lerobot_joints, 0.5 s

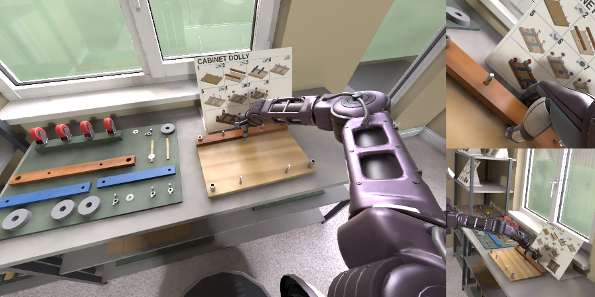R joints 90 41 -120 73 68 -31 52, 630 -236 33, -1 3 -100, 100 3 -1, 51, tips 12 8 104, 18 71 105, 3 71 105, -10 71 103, -23 73 92. Torso joints 578. Base. Head -15 49. Camera 127 -23 556, 63 -17 -75, -26 -97 0
{"j1.pos": 89.8, "j2.pos": 40.9, "j3.pos": -119.9, "j4.pos": 73.4, "j5.pos": 68.2, "j6.pos": -31.4, "j7.pos": 51.5, "grip.pos": 63, "thumb_x.pos": 12.5, "thumb_y.pos": 7.6, "thumb_z.pos": 104.5, "index_x.pos": 17.5, "index_y.pos": 70.8, "index_z.pos": 105.4, "middle_x.pos": 3.5, "middle_y.pos": 70.6, "middle_z.pos": 105.4, "ring_x.pos": -10.3, "ring_y.pos": 71.5, "ring_z.pos": 102.6, "little_x.pos": -22.9, "little_y.pos": 72.9, "little_z.pos": 91.9, "t1.pos": 578.1, "forward.pos": 0.0, "left.pos": 0.0, "turn_left.pos": 0.0, "pan.pos": -15.0, "tilt.pos": 48.9}

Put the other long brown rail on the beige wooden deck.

{"j1.pos": 95.6, "j2.pos": 41.8, "j3.pos": -120.5, "j4.pos": 77.8, "j5.pos": 70.1, "j6.pos": -35.8, "j7.pos": 53.3, "grip.pos": 70, "thumb_x.pos": 12.5, "thumb_y.pos": 4.9, "thumb_z.pos": 104.5, "index_x.pos": 17.6, "index_y.pos": 73.8, "index_z.pos": 105.4, "middle_x.pos": 3.5, "middle_y.pos": 73.6, "middle_z.pos": 105.4, "ring_x.pos": -10.3, "ring_y.pos": 74.5, "ring_z.pos": 101.6, "little_x.pos": -22.8, "little_y.pos": 73.4, "little_z.pos": 91.9, "t1.pos": 577.5, "forward.pos": 0.0, "left.pos": 0.0, "turn_left.pos": 0.0, "pan.pos": -14.9, "tilt.pos": 48.9}
